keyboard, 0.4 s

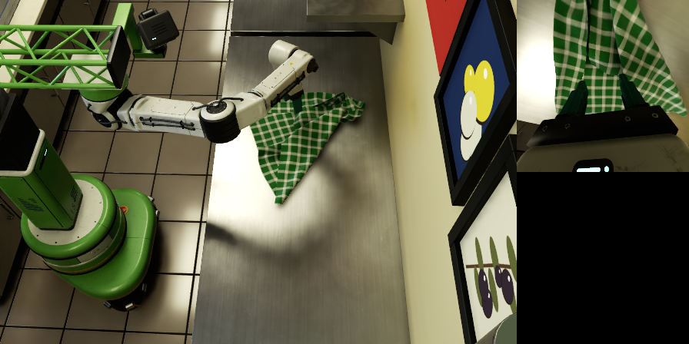R 56 1330 1133, 13 99 0, 47 -7 -88, 58. Camera 2339, -4 84 54, 100 5 0

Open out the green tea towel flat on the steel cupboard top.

> d15 f32 w12 k3 q36 j5 x12
